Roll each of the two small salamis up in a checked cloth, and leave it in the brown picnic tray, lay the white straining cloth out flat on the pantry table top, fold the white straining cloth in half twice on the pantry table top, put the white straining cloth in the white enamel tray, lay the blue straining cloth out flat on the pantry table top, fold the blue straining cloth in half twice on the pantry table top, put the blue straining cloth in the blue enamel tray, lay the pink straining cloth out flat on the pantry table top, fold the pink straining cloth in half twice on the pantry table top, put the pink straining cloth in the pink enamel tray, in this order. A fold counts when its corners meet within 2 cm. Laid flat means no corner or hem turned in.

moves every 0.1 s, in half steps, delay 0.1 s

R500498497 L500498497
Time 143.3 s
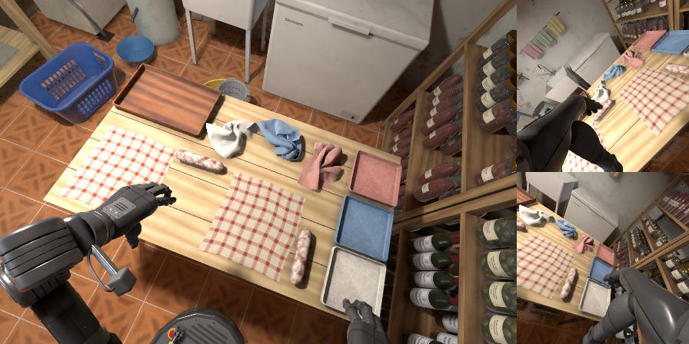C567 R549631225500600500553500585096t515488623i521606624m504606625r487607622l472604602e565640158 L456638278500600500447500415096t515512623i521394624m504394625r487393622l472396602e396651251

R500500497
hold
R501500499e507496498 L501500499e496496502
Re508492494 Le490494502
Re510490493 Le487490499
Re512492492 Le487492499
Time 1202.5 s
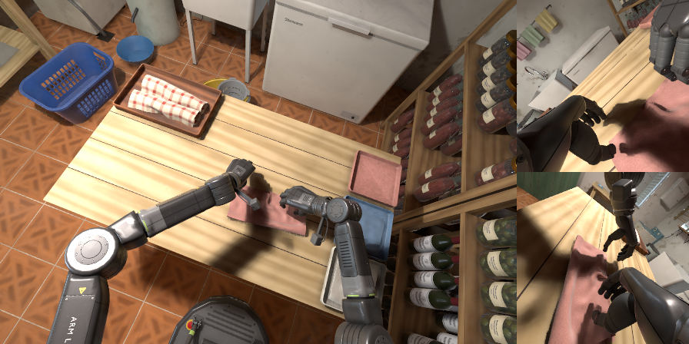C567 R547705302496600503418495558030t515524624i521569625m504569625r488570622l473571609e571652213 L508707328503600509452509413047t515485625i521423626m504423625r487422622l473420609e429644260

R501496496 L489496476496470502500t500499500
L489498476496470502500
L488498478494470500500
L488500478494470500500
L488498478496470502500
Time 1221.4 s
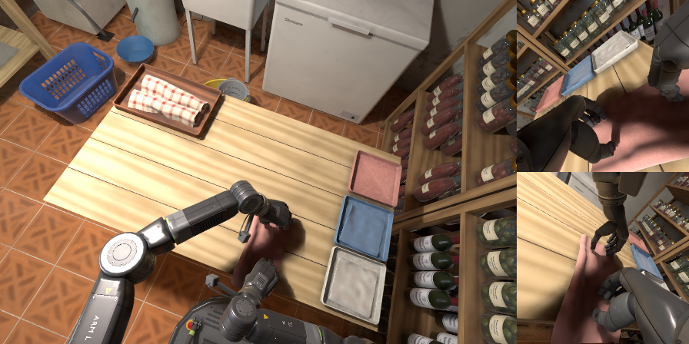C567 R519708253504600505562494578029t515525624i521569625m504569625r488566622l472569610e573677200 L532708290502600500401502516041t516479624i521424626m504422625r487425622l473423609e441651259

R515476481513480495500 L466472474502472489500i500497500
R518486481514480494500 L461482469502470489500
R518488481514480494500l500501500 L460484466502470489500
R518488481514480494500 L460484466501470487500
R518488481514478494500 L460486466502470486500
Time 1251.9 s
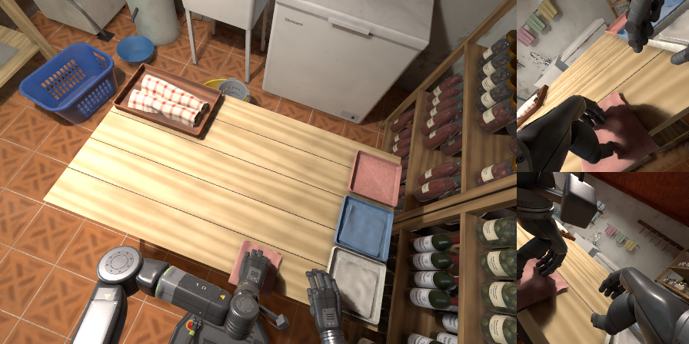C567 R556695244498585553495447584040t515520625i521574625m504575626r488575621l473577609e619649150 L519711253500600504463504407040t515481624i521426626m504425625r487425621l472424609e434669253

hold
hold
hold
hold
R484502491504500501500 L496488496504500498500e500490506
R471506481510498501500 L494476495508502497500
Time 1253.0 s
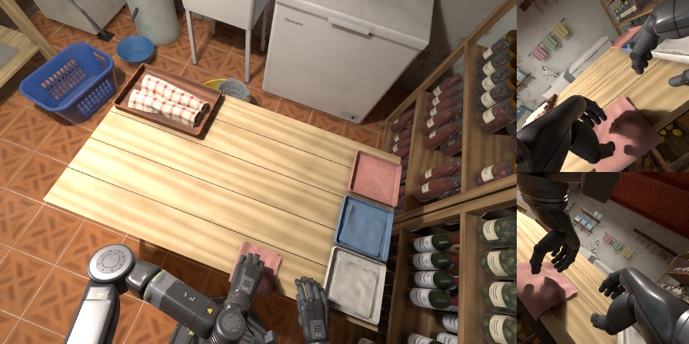C567 R548697240495579561494439579040t515520625i521574625m504575626r488575621l473577609e617655150 L515704251507598517459518410040t515481624i521426626m504425625r487425621l472424609e429666254

R475506488508498500500 L470494491522516485500
R475508488508498500500 L470494488524518486500
R475506488509498502500 L470494488524518486500
R477506490509498502500 L471496490522518485500e440494485
R478506488508498500500 L470496491522516485500e440492483
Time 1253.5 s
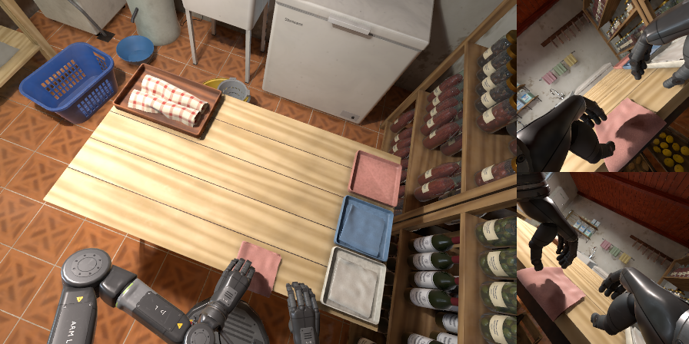C567 R542699237494574567493432573040t515520625i521574625m504575626r488575621l473577609e615661151 L508702249524590536450543425040t515481624i521426626m504425625r487425621l472424609e415667251

R477508487508500500500 L470496491525516485500e438496478
R475508488510498501500 L473498488523518483500e440498474
R473514488513498501500 L478506485522514482500
R471518487517498502500 L482512484522510482500
R468522487521500503500 L486518479522510479500
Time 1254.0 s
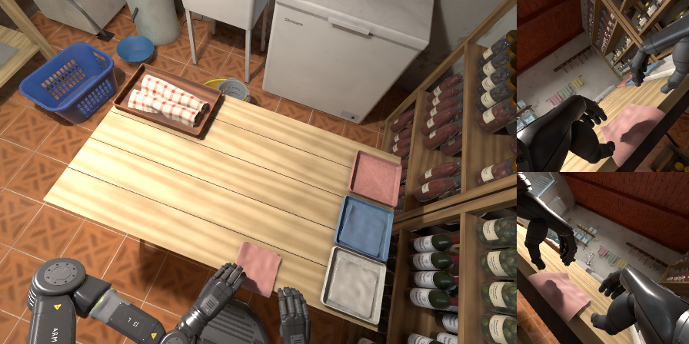C567 R535702234493567574493426567040t515520625i521574625m504575626r488575621l473577609e612667152 L502702246542577549448564443040t515481624i521426626m504425625r487425621l472424609e400666245

R468522487523500502500 L489520479523510478500
R468522487523498502500 L489524479522508476500
R466524487521498503500 L489524479522508476500
R467524489521498503500e469540513 L491522478523508478500e501524484
R468526490523500502500e467540515 L492522479523508478500
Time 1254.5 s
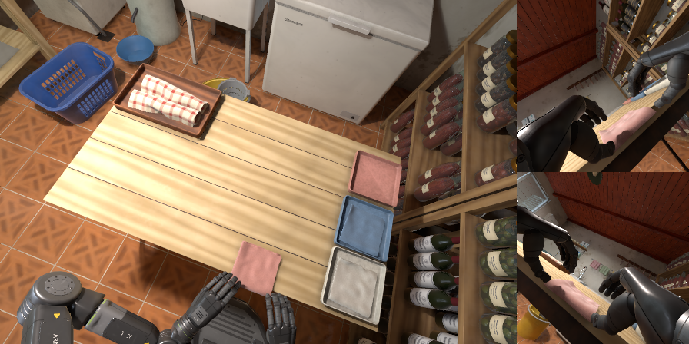C567 R527707231490551585494414551040t515520625i521574625m504575626r488575621l473577609e606679152 L499707241559556558459583462040t515481624i521426626m504425625r487425621l472424609e394673238

R469532496524500503500 L496530483522508476500
R469538501524500503500 L501538490520508478500
R476536505520500502500 L505536494516506482500
R486528506516500501500 L507528498511504488500
R496514504 L506514500
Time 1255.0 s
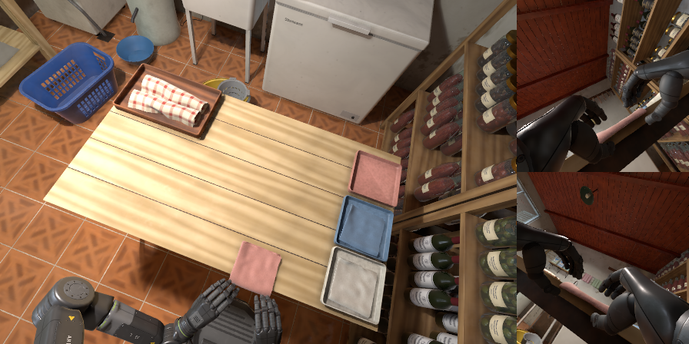C567 R520715231489533594496405532040t515520625i521574625m504575626r488575621l473577609e596690156 L500715238571534562473594479040t515481624i521426626m504425625r487425621l472424609e399681235

R499504501 L503504500501500499500
hold
hold
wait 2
R503500503 L503500503
hold
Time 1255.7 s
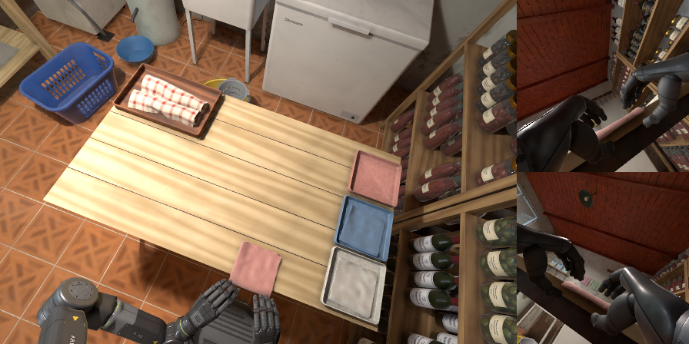C567 R519716231489531595496405531040t515520625i521574625m504575626r488575621l473577609e594691157 L500716238572532562475595481040t515481624i521426626m504425625r487425621l472424609e400682234

hold
hold
R503498508 L505498507
R506496517 L509498517
R511494526 L514496524
R511492532 L515494528
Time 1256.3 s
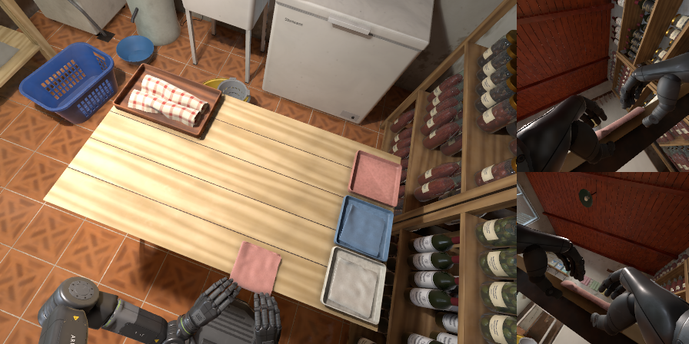C567 R520716233489531595496405531040t515520625i521574625m504575626r488575621l473577609e594691157 L501716240572532562475595481040t515481624i521426626m504425625r487425621l472424609e401682235

R511486529 L514486526
R508480524 L512480522
R506478514 L508480512e503488511
R505482507 L503484506
R501490501
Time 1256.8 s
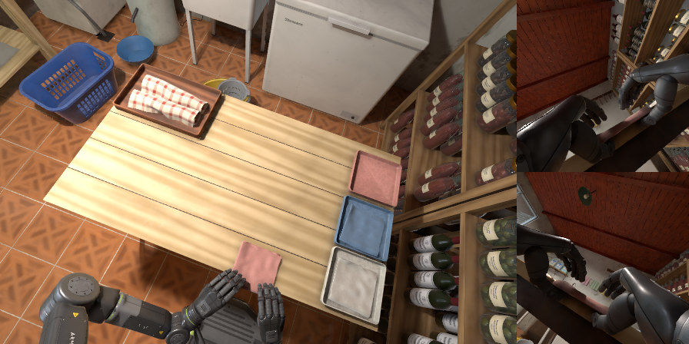C567 R522712239489531595496405531040t515520625i521574625m504575626r488575621l473577609e596689160 L504713245572532562475595481040t515481624i521426626m504425625r487425621l472424609e402680237

L500496500
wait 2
Rt500507500i500495500m500494500r500495500l500495500 Lt500495500i500505500m500504500r500505500l500504500
hold
Rm500494500r500495500 Li500506500m500504500r500505500l500505500
Rt500505500i500495500m500494500r500495500l500495500 Lt500496500i500506500m500504500r500505500l500505500
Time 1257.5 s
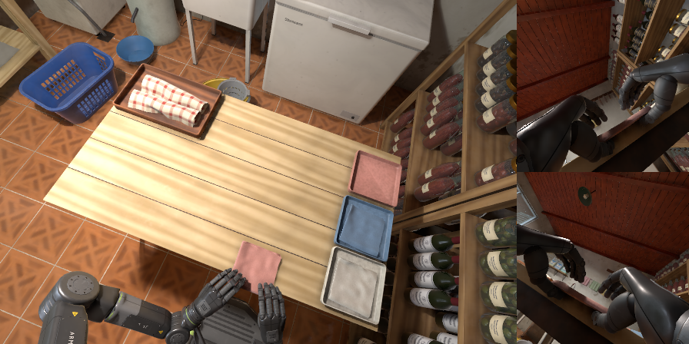C567 R522711239489531595496405531034t515522625i521572625m504572626r488572621l473575609e596688160 L504711246572532562475595481036t515479624i521428626m504427625r487428621l472425609e402679238

Rt500505500m500494500r500495500l500495500 Lt500496500i500506500m500504500r500505500l500505500
Rt500505500i500495500m500494500r500495500l500495500 Lt500496500i500506500m500504500r500505500l500505500
Rt500505500i500495500m500494500r500495500l500495500 Lt500496500i500506500m500504500r500505500l500505500
Rt500505500i500495500m500494500r500495500l500495500 Lt500496500i500506500m500504500r500505500l500505500
Rt500505500i500495500m500494500r500495500l500495500 L500498500t500495500i500506500m500504500r500505500l500506500
